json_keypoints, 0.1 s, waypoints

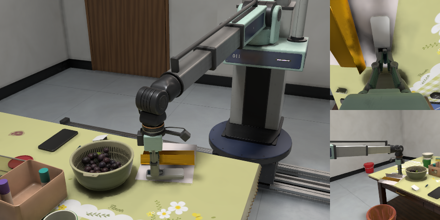R 893 -141 31, 0 0 -100, 93 36 0, 9. Camera 1691 247 637, -83 -36 -42, -39 92 -2
{"arm": {"points": [892.9, -141.0, 150.9, 879.1, -146.2, 31.0, 906.0, -136.0, 30.9]}}

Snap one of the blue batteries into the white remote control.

{"arm": {"points": [893.2, -142.5, 150.9, 872.2, -150.2, 31.0, 913.0, -134.0, 30.8]}}
